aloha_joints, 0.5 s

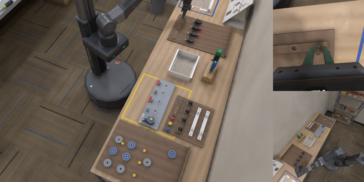R joints -72 73 34 0 73 56, 349 672 828, 0 0 -100, -27 96 0, 26. Torso joints 455. Base. Camera 1028 -820 2189, -32 39 -86, 77 64 0
[-1.252, 1.279, 0.590, 0.003, 1.273, 0.974, 0.23, 0.455, 0.000, 0.000, 0.000]

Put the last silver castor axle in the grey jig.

[-1.253, 1.274, 0.603, -0.001, 1.259, 0.977, 0.00, 0.455, 0.000, 0.000, 0.000]
